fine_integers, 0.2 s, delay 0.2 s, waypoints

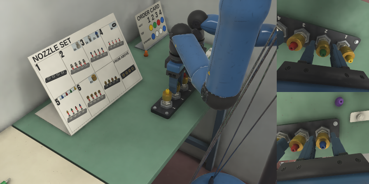R 328 -138 64, 0 0 -100, 6 -100 0, 42. L 328 -9 64, 0 0 -100, -9 100 0, 42. Base. Camera -109 891 812, 44 -65 -62, -82 -57 1
32835,-13847,6439,-31393,-1001,38,4223,32816,-856,6450,1378,-31385,-3,4249,0,0,0

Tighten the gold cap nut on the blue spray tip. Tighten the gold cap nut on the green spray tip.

32876,-13858,6436,-31390,-924,30,2423,32848,-820,6535,1297,-31389,7,2349,60,26,-3
